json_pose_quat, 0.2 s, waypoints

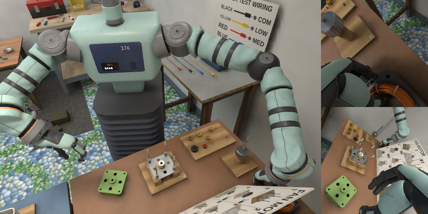R 456 -99 202, 0 0 -100, 9 100 0, 30, tips 13 18 104, 20 61 105, 5 61 105. L 502 492 19, 40 26 -88, 74 48 48, 13, tips 13 -27 103, 20 -53 105, 5 -53 105. Base. Camera 785 168 664, -75 -2 -66, 2 100 -5
{"right": {"position": [0.456, -0.099, 0.202], "rotation": [0.001, 0.044, 0.999, -0.002], "gripper": 0.030, "thumb": [0.013, 0.018, 0.104], "index": [0.020, 0.061, 0.105], "middle": [0.005, 0.061, 0.105]}, "left": {"position": [0.502, 0.492, 0.019], "rotation": [0.118, 0.463, 0.852, 0.215], "gripper": 0.013, "thumb": [0.013, -0.027, 0.103], "index": [0.020, -0.053, 0.105], "middle": [0.005, -0.053, 0.105]}, "base": [0.000, 0.000, 0.000]}

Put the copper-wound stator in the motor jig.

{"right": {"gripper": 0.031}, "left": {"position": [0.501, 0.491, 0.024], "rotation": [0.119, 0.463, 0.851, 0.216], "gripper": 0.001, "thumb": [0.014, -0.039, 0.100], "index": [0.019, -0.045, 0.103], "middle": [0.005, -0.047, 0.103]}}
